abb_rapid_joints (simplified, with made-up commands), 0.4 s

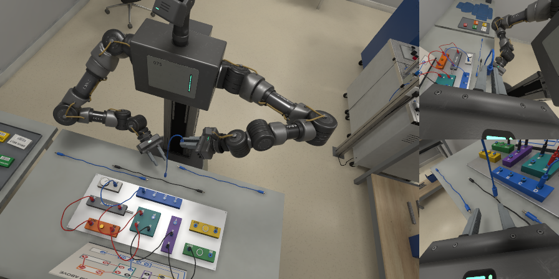R joints 47 29 -114 130 35 -51 -147, 350 23 892, 48 72 -50, 83 -55 0, 38. L joints 109 62 -97 131 -30 29 -92, 401 138 1200, -5 -86 -51, -100 6 0, 12. Torso joints 780. Base. Camera 885 224 1986, -56 0 -83, -24 96 16
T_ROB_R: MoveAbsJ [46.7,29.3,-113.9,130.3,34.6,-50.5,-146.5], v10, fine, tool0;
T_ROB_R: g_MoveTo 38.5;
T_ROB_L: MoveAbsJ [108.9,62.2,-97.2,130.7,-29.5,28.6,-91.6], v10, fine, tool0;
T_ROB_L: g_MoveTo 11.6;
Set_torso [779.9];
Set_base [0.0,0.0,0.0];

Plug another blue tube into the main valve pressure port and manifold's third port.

T_ROB_R: MoveAbsJ [46.7,29.3,-113.9,130.4,34.5,-50.7,-146.5], v10, fine, tool0;
T_ROB_L: MoveAbsJ [111.7,62.0,-97.7,130.3,-29.1,30.1,-89.6], v40, fine, tool0;
T_ROB_L: g_MoveTo 0.0;
